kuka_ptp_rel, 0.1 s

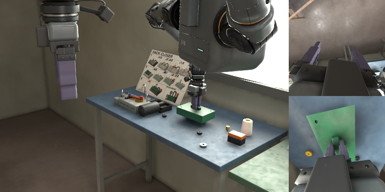R joints -33 86 -103 109 48 -16 -41, -187 -479 906, 0 0 -100, 91 42 0, 17. L joints 139 35 -139 78 -84 40 118, 541 374 1353, 0 0 -100, 0 -100 0, 94. Torso joints 580. Base. Camera 587 1011 1550, -29 -90 -33, -95 31 1

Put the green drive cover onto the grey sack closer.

R: PTP_REL {A1 -0.14, A2 0.24, A3 -0.13, A4 0.37, A5 0.28, A6 0.04, A7 -0.22}
R: GRIP(0.0)
